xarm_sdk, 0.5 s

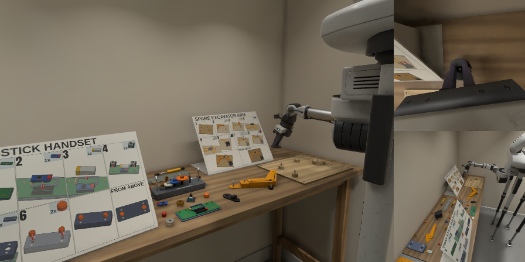R 798 -296 81, 45 7 -89, 16 -99 0, 15. Base. Camera -87 680 379, 87 -46 -17, -47 -88 -3
arm.set_servo_cartesian([797.9, -296.1, 80.6, 179.9, -27.2, 9.5])
arm.set_gripper_position(116)
base.move(0.0, 0.0, 0.0)

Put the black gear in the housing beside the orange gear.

arm.set_servo_cartesian([734.3, -201.9, 143.7, 180.2, -26.9, 16.2])
arm.set_gripper_position(0)
base.move(0.0, 0.2, 0.0)
